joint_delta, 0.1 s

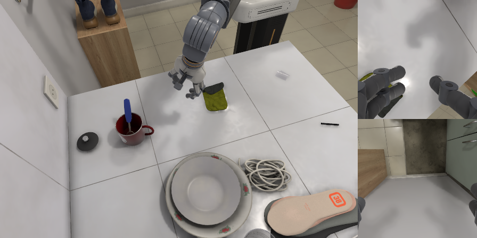R joints -20 106 261 0 -106 -70, 668 46 257, 0 0 -100, 0 100 0, 126, tips 0 -75 146, 12 74 147, -12 74 147. L joints 51 95 201 15 -102 83, 470 583 139, 12 -26 -96, 65 -71 27, 29, tips 0 24 146, 12 -23 147, -12 -23 147. Torso joints 607. Camera 599 1068 696, -12 -56 -82, -96 29 -6

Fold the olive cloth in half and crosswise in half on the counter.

L502496480446505327499t500501500i500500500m500500500
